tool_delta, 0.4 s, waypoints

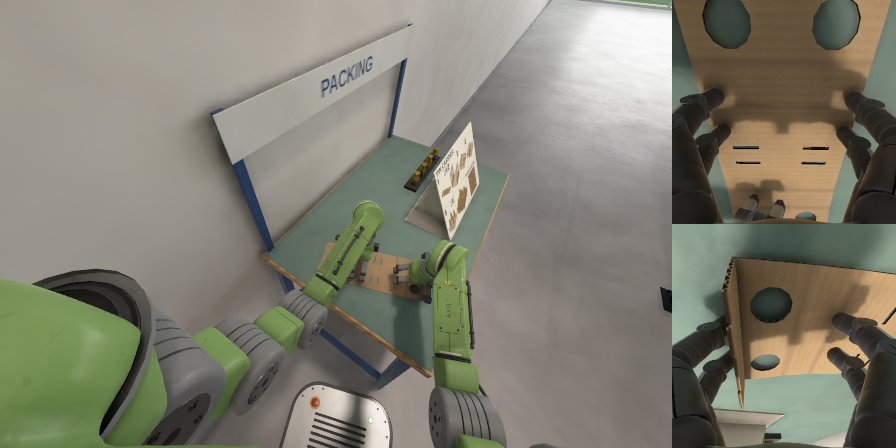R 254 727 368, -5 96 29, -99 -8 9, 85, tips 19 -51 147, 18 50 147, -18 50 147, -18 -52 146. L 86 734 429, 0 100 0, 28 0 96, 105, tips 19 61 147, 18 -60 147, -18 -60 147, -18 61 147. Base. Head 14 50. Camera 751, 0 77 64, 100 0 0

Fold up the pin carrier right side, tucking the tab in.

R490505499499488519499t500501499i500500500m500500500r500505500 L501496515500501500485t500500500i500507502m500496500r500504500 B500500500
